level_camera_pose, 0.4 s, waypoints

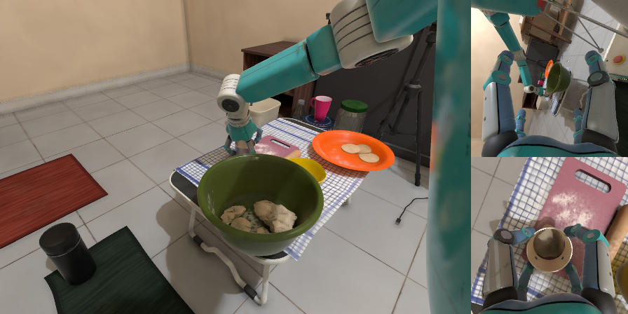R 30 386 627, 16 90 40, 45 29 -84, 61, tips 0 -37 123, 37 0 123, 0 38 123, -38 0 123. L -240 145 20, 88 18 44, 36 37 -86, 126, tips 0 73 123, 73 0 123, 0 -73 123, -73 0 123. Head -46 34. Camera 697, 0 56 83, 100 0 0
R507597407516590540545529416061t500500500i500500500m500500500r500500500 L440536255588518544536537414126t500500500i500500500m500500500r500500500 E500500

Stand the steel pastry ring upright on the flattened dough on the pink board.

R507599407515590540546529416047t500504499i494500499m500493499r506500499
